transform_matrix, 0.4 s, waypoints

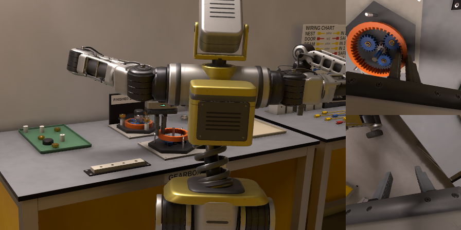R 319 -330 1021, 0 0 -100, 100 0 0, 50. L 330 164 917, 0 1 -100, -25 97 1, 11. Base. Camera -1325 172 1409, 97 -3 -25, -2 -100 4
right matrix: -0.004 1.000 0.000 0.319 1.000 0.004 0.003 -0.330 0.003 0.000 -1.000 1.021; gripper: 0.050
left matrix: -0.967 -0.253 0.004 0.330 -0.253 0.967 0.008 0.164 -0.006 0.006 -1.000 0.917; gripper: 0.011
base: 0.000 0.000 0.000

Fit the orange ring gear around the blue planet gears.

right matrix: -0.008 1.000 0.002 0.319 1.000 0.008 0.004 -0.331 0.004 0.002 -1.000 1.020
left matrix: -0.964 -0.265 -0.002 0.330 -0.265 0.964 -0.001 0.164 0.002 -0.001 -1.000 0.914; gripper: 0.000
